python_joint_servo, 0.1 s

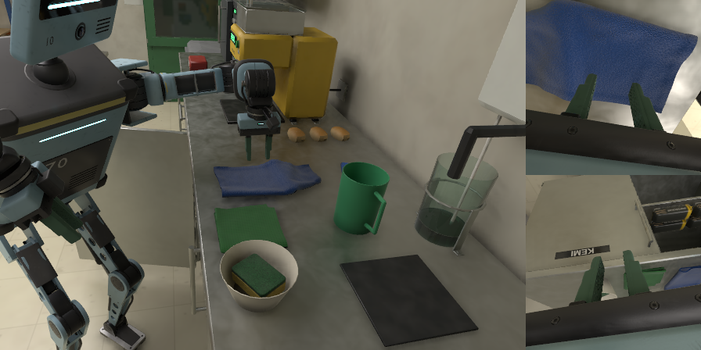R joints 127 62 -74 132 -81 78 -159, 423 -184 130, 29 37 -89, -78 62 1, 26. L joints 127 60 -81 106 -85 103 1, 493 330 94, 4 3 -100, -72 -69 -5, 43. Torso joints 367. Camera 944 -434 568, -42 74 -52, 85 53 8
right.servo_j([2.225, 1.090, -1.289, 2.306, -1.417, 1.365, -2.779])
right.gripper.move(0.026)
left.servo_j([2.221, 1.040, -1.418, 1.853, -1.482, 1.803, 0.014])
left.gripper.move(0.043)
torso.move(0.367)

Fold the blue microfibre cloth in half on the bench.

left.servo_j([2.210, 1.036, -1.407, 2.014, -1.454, 1.798, 0.189])
